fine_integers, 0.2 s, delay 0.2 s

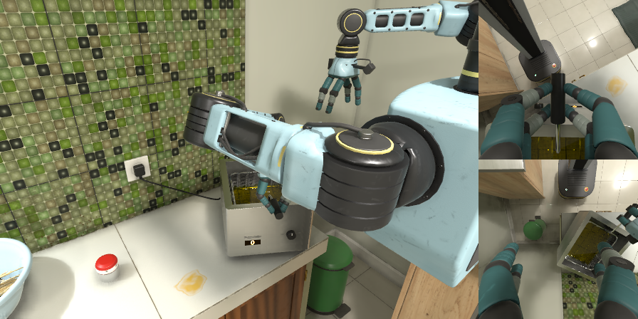R 452 -223 461, 0 0 -100, 0 100 0, 112, tips 19 -66 131, 19 66 131, -19 66 131, -19 -66 131. L 400 55 232, -37 17 -91, 47 88 -2, 14, tips 18 15 130, 19 -15 130, -19 -12 131, -19 12 131. Camera -98 517 726, 73 -50 -46, -57 -82 -1
45204,-22264,46056,-14,-31402,4,11170,1857,-6589,13114,1857,6574,13119,-1857,6572,13120,-1857,-6574,13119,39968,5512,23205,-6656,-26388,-1111,1369,1844,1452,13020,1857,-1538,13049,-1857,-1232,13072,-1857,1191,13055

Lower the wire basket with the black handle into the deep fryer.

45229,-22292,46049,-12,-31410,17,11170,1857,-6583,13116,1857,6567,13123,-1857,6567,13123,-1857,-6567,13123,40059,5483,23176,-6649,-26378,-1121,0,1844,301,12620,1907,462,12099,-1857,864,11873,-1857,-856,11906
